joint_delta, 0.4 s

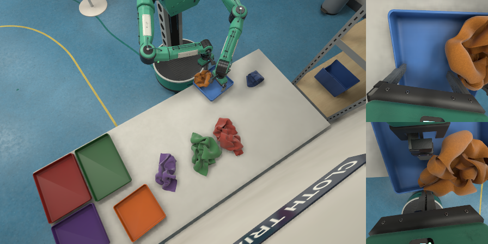R joints 76 31 -93 106 68 -81 69, 550 -84 803, 13 1 -99, 13 -99 1, 2. L joints 79 -5 -93 46 83 -81 -37, 700 -85 797, 1 0 -100, -100 -1 -1, 108. Torso joints 583. Base. Camera 1210 -664 2015, -31 17 -94, 52 85 -1

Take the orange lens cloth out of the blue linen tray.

R499499506493505497491498 L490502484502471539510501 B500500500
